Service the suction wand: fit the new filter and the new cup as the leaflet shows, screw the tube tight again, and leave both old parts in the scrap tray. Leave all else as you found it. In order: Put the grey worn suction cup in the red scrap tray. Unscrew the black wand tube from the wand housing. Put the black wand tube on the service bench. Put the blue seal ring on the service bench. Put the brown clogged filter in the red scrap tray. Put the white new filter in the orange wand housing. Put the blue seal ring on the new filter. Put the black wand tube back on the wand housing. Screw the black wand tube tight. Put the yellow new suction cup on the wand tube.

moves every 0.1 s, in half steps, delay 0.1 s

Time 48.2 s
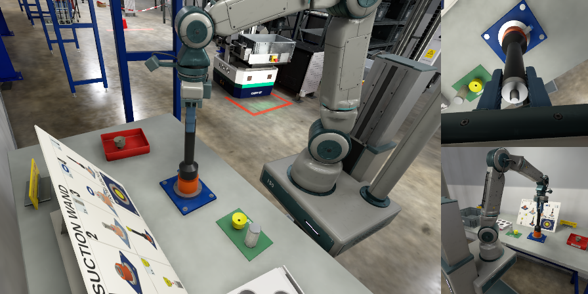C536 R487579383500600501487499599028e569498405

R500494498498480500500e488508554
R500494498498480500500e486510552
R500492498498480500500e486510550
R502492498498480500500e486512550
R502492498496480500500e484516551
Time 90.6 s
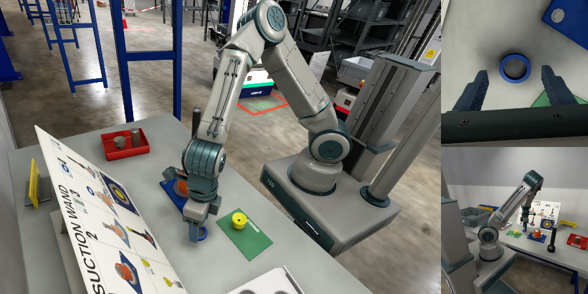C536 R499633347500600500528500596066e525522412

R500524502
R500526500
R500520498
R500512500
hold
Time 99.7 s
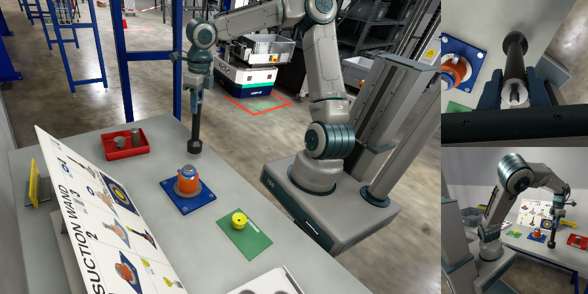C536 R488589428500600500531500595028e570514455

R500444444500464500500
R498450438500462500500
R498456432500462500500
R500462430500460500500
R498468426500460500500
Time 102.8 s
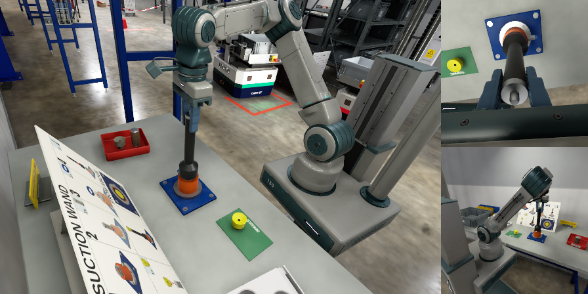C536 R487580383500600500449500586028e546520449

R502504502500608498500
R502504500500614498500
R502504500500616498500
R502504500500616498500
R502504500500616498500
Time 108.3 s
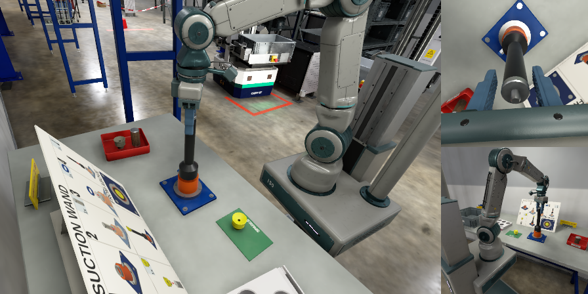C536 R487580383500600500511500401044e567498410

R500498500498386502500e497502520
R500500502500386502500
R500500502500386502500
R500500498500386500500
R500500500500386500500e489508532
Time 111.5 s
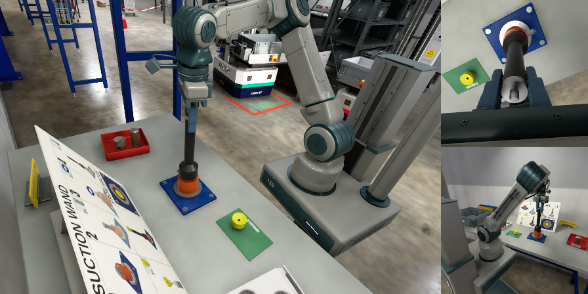C536 R487580383500600500479500598028e550516446

R500500500500614498500
R500500500500614498500
R500500500500614498500
R500500502500614498500
R500500502502614498500
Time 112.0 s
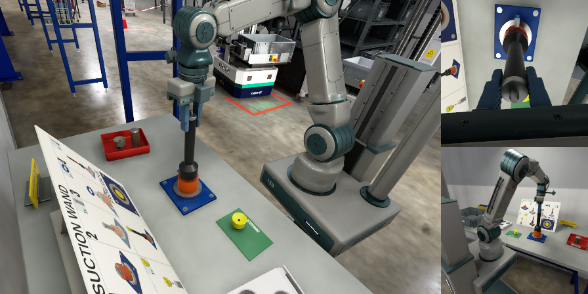C536 R488580383500600499574501568028e560504430

R500500502502614498500
R500500502502614498500e513488458
R500500502502614498500
R500500502500614498500
R500500500500614498500
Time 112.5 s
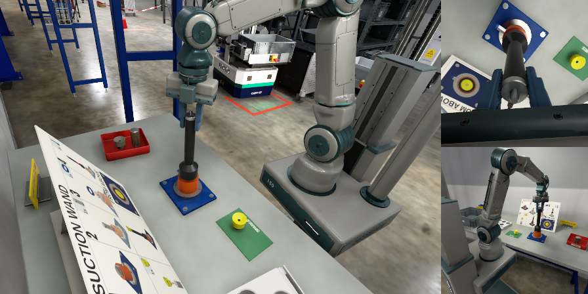C536 R487580383499600500595501470028e566500417

R500500500500612496500
R500500500500614496500e498498490
R500500500498614498500
R500500500498614498500
R500500500498614498500
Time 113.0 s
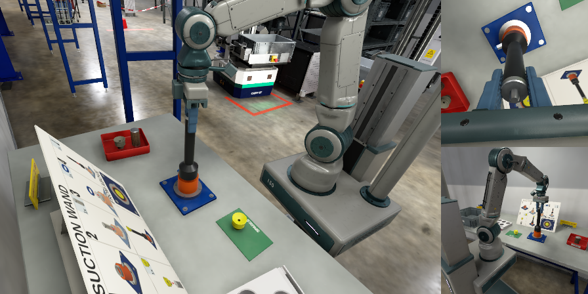C536 R488580383499600501522501402028e568498411

R500500500498614498500
R500500500498614500500e500500498
R500500500498614500500
R498500500498614500500
R498500500500614500500
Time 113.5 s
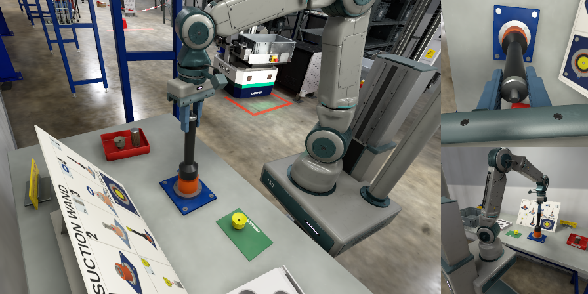C536 R488580383500600500427500432028e568498409

R500500500500614500500
R500500500500616500500
R500500500500616500500
R500500500500614500500
R500500500500612500500
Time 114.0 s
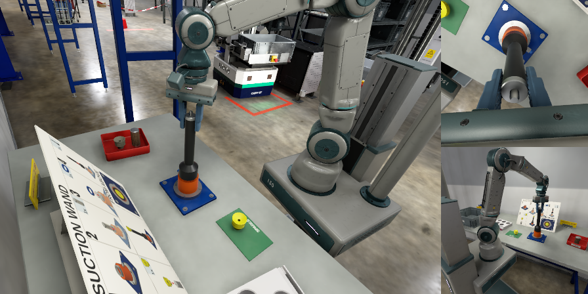C536 R488580383500600500404500529028e569498406

R500500500500602500500
R500500500500586500500e498502504
R500500500500552500500
hold
hold
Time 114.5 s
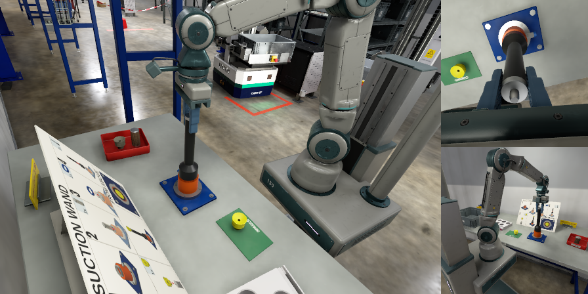C536 R488580383500600500455500589028e569498406

hold
R500500500500500500516
hold
hold
hold
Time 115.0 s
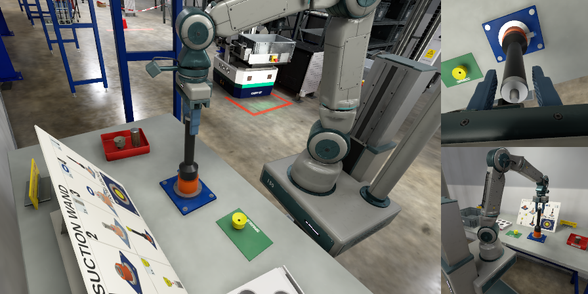C536 R488580383500600500456500590044e569498406

R500500500500480500500
R500500500500448500500
R500500502500418500500
R500500502500398500500
R500500500500390500500
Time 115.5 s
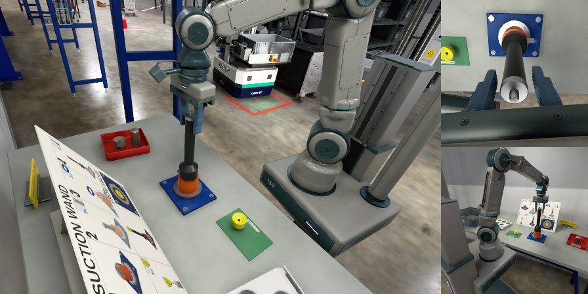C536 R488580384500600500423500563044e569498406

R500500500500386500500
R500500500498386500500
R500500500500386500500
R500500500500386500500e494502512
R500500500500386500500
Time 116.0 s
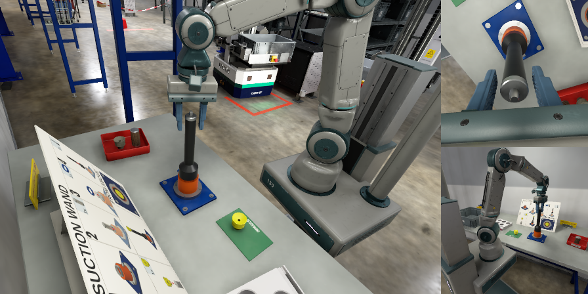C536 R488580383500600500406500465044e569498407

R500500502500386500500
R500500500500386500500
R500500498500386500500
R500500500500386500500e496502514
R500500500500386500500
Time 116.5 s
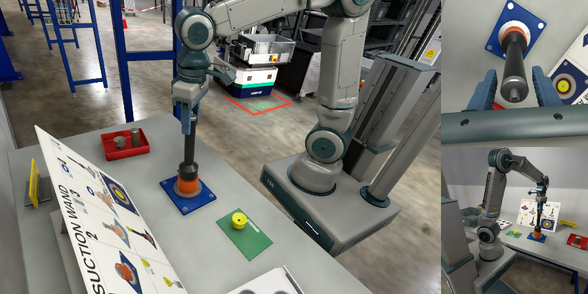C536 R488580383500600500483500402044e568498409

R500500502498386500500
R500498500498386502500
R500500500500386502500e495504520
R500500500500386502500
R498500500500386500500
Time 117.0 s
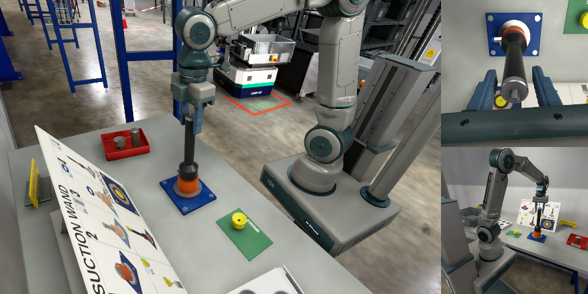C536 R488580383500600500577500436044e567499413

R500500500500386500500e489508532
R500500500500386502500
R500500502500386502500e485512544
R502500498500386502500
R500500500500386500500
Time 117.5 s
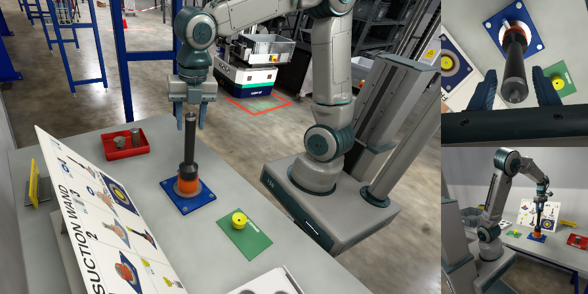C536 R488580383500600500594500534044e564501422

R500500500500386500500
R500500500500386500500
R500502500500386502500e462542567
R500502500500386502500
R500500500500386500500
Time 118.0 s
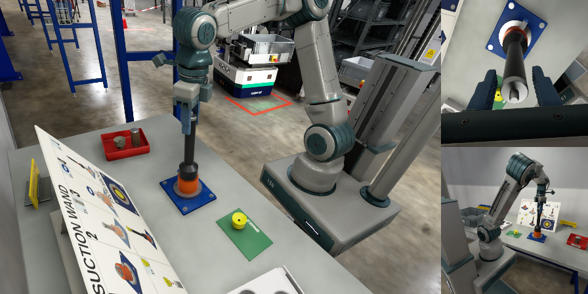C536 R488580384500600500517500598044e556509438

R500500498500394500500
R500500498498406500500
R500502500500430500500
R500500500500460500500e479528521
R502500500500484500500
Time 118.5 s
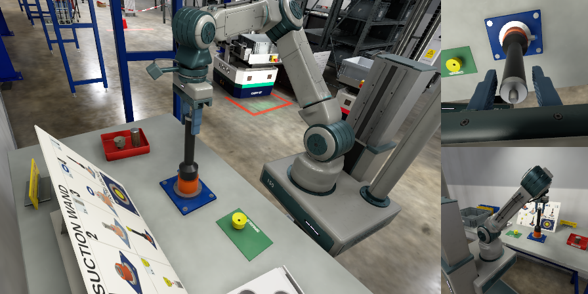C536 R487580384500600500443500582044e546521450

R500500500
hold
R500500498500502500460
R500500500500502500460
R500500500500500500468
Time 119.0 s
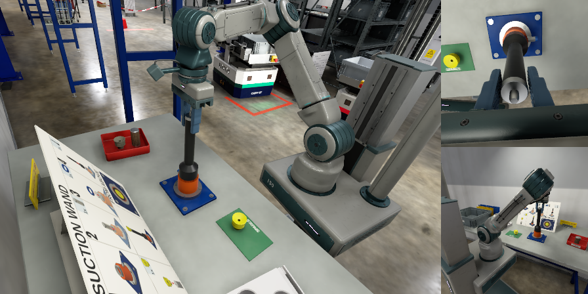C536 R487580383500600500437500578032e544523451

hold
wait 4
R500500500500534500500
R500500500500570500500
R500500500500596498500
R500500500500608498500
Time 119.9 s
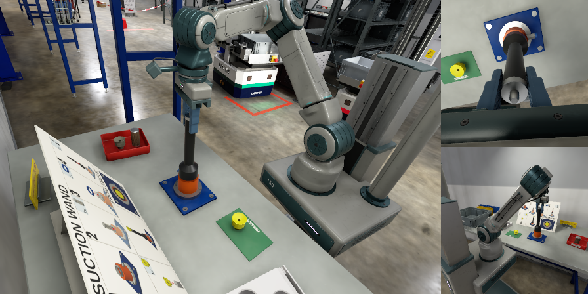C536 R487580383500600500451500587028e547520449

R500500500500614498500
R500500500500614498500
R500500500500614498500
R500500500500614498500
R500500500500614498500e530470441
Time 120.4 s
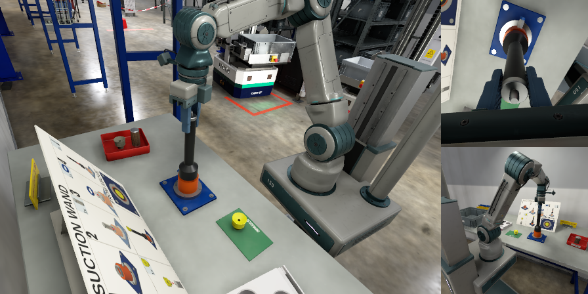C536 R487581383500600500555500583028e558507435

R500500500502612498500
R500500500502612498500
R500500500502614498500
R500500500502614498500e513488462
R500500500500614498500
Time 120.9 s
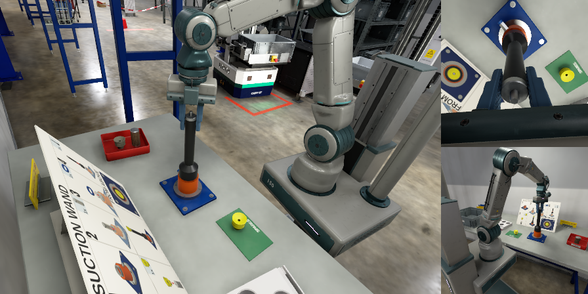C536 R488581383500600500600500494028e565500419

R500500500500614498500
R500500500500614498500
R500500500500614498500e502498486
R500500500500614498500
R500500500500614498500
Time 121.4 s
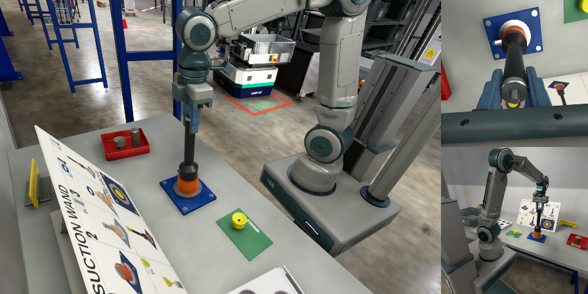C536 R488581383499600500545501411028e567498412

R500500500500614498500
R498500500498614498500
R498500500498614498500
R498500500500614498500e500500498
R498500502500614500500
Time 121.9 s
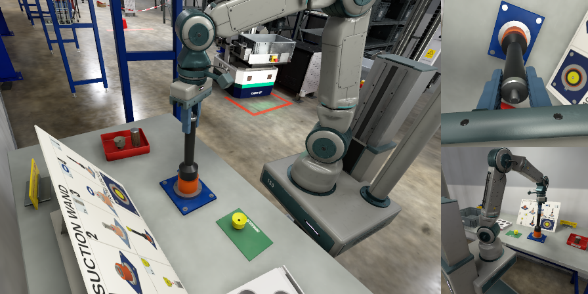C536 R488581383500600500446500416028e568498408

R498500502500614500500
R498500502500614500500
R498500502500616498500
R500500502500616498500
R500500502500614498500
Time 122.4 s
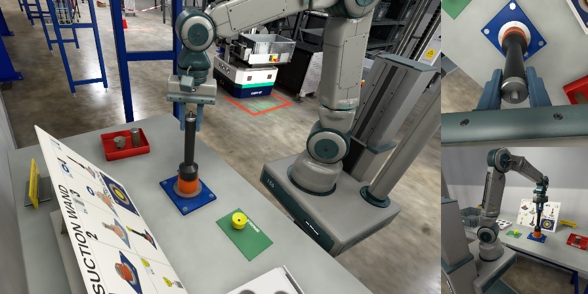C536 R488581383500600500400500505028e568498406

R500500502500612498500e498500502
R500500502500604498500
R500500502500586498500
R498500500500552500500
R498500500500522500500
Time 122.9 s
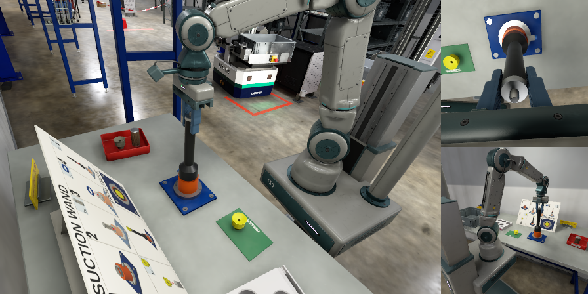C536 R488581383500600500445500583028e569498406

hold
hold
R500500500500502500516
hold
hold
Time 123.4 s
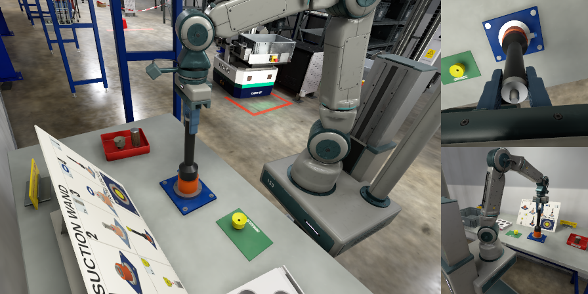C536 R488581383500600500452500588037e569498405

R500500500
R500500500500496500500
R500500500500464500500
R500500500500428500500
R500500500500402500500
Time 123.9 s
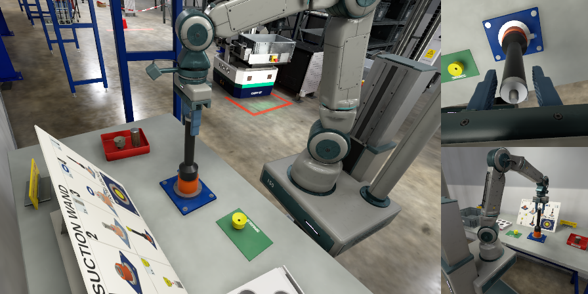C536 R488581383500600500444500583044e569498405

R500500500498392500500
R500500500498388500500
R500500500500388500500e498502512
R500498500500394502500
R500498502500408500500
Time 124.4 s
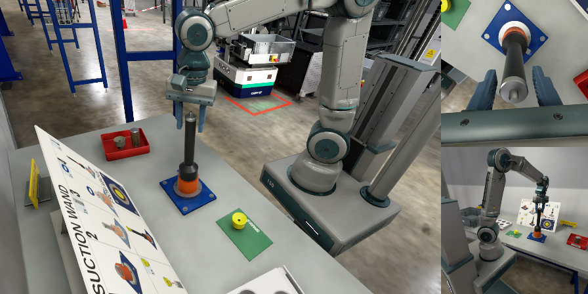C536 R488581383500600500400500501044e568498407

R500498500500442500500
R500500500500474500500
R500500500500492500500
hold
hold
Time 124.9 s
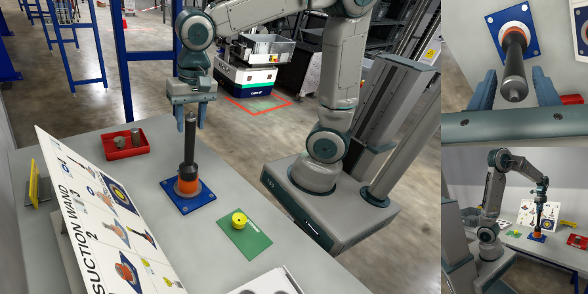C536 R488581384500600500410500456044e568498408

R500500500500500500460
R500500500500500500460
R500500500500500500465
hold
hold
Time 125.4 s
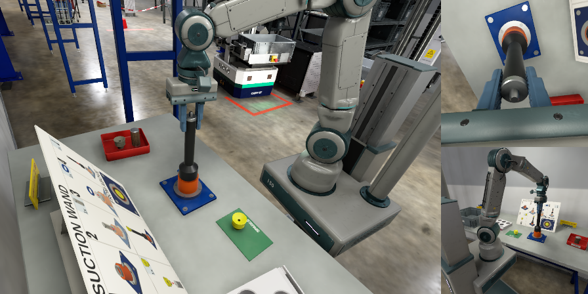C536 R488581383500600500410500456028e568498408

hold
R500500500500540500500
R500500500500580500500
R500500500500604500500
R500500500500612500500
R500500500500616500500
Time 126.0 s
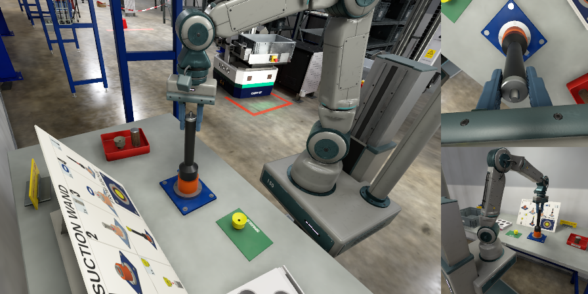C536 R488581383500600500401500510028e568498406

R498500500500616500500
R500502500500612498500e496500502
R500502500500598498500
R500502502500560500500
R500500502500524500500
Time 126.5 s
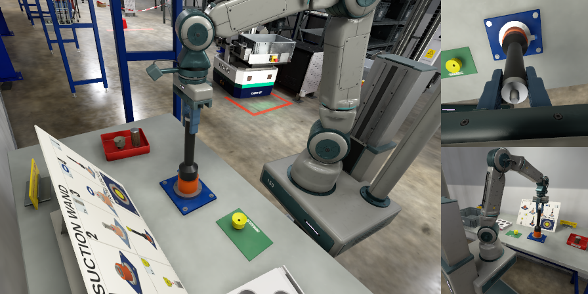C536 R488581383500600500448500585028e569498406

hold
hold
R500500500500504500538
hold
hold
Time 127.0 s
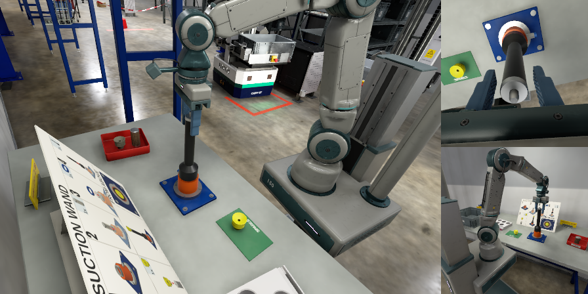C536 R488581383500600500453500588061e569498405

R500500500
hold
hold
R500474500
R500448500
R500432500
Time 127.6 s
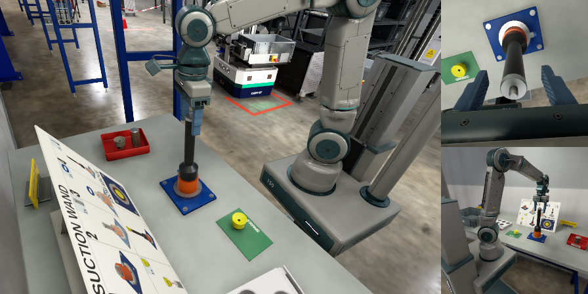C536 R487577383500600500453500588066e569498405

R502430500500498500503
R514434500500492500500
R532442497500484500500
R560462492500476500500
R584486485500472498500
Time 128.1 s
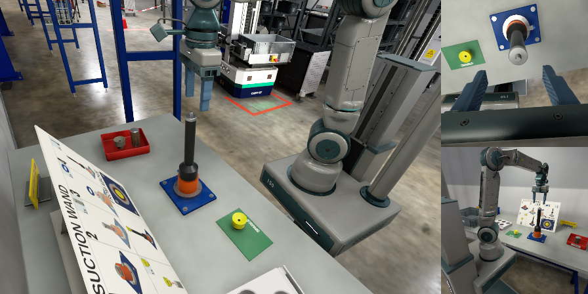C536 R492561383499600500446500584069e576496403

R595516475500470498500
R591540463500466500500
R579560454500464500500
R566570446500462500500e547506479
R552580442500460498500
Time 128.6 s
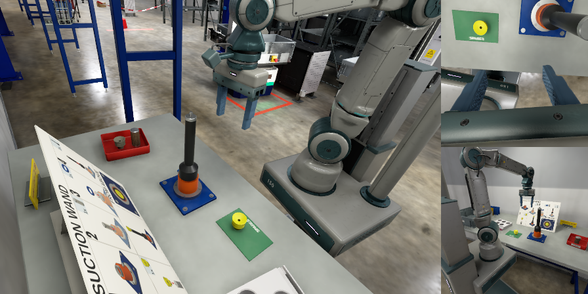C536 R515569374500600500423500564069e598496394

R540586441500460500500
R530592443500460500500
R524598447500462500500
R519602453498464500500
R513604462498466500500
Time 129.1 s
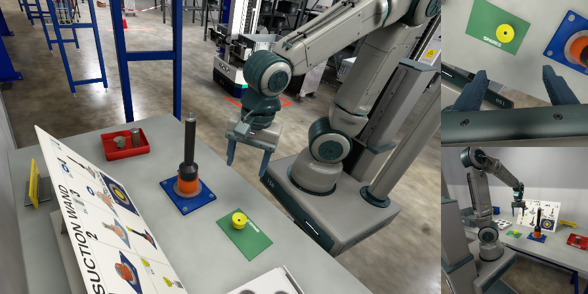C536 R524594360500600501406500533069e595496394

R509606470498468500500
R507608478500470500500
R506598486500474500500
R504580492498480500500
R502546496498490500500
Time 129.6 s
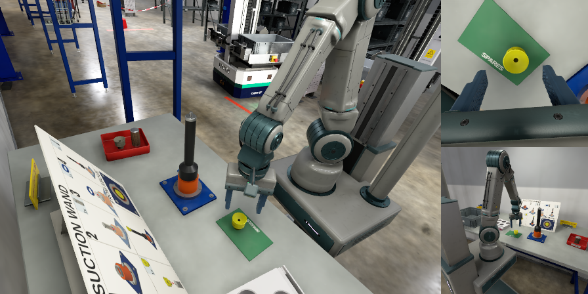C536 R526621354500600501400500506069e568498398

R500516500
hold
hold
R496514502e480506505
R496530504e462512501
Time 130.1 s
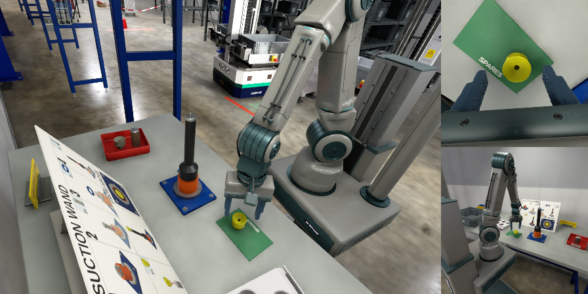C536 R526625353500600500400500504069e562500398

R496542502e454516495
R500544500
R502538500
R500526500
R500514500
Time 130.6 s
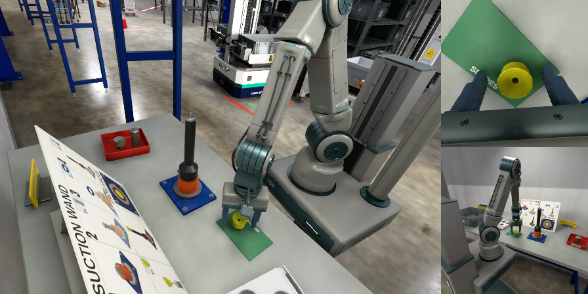C536 R525635354500600500400500504069e551504396

R500508500
hold
hold
hold
R500500500500498500461
hold
